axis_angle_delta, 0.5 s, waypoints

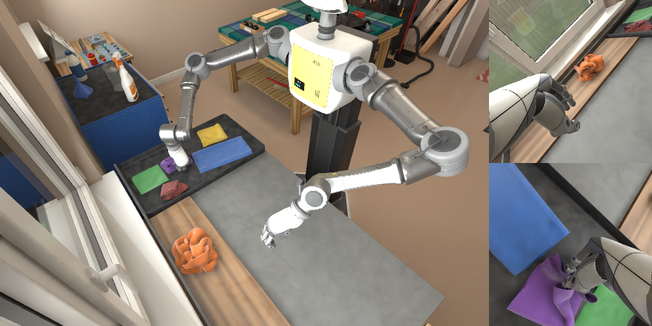R 670 -311 42, 3 -57 -82, -6 82 -57, 0, tips 16 37 136, 26 53 135, 6 55 136, -11 53 132. L 616 375 201, 0 0 -100, -94 33 0, 30, tips 15 -28 135, 24 -74 136, 6 -74 135, -11 -74 132. Base. Camera 943 739 1061, -37 -59 -72, -81 59 -7

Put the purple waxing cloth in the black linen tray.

right position: 1.3 0.4 -0.7; rotation: -0.11 -0.01 -0.99 3.9; gripper: 0.0; thumb: 0.3 2.4 -0.8; index: -0.4 -1.1 -0.5; middle: 0.0 -0.7 -0.4; ring: 0.0 -0.1 -0.1
left position: 0.0 0.0 0.0; thumb: 0.0 0.0 0.0; ring: 0.0 0.1 0.0
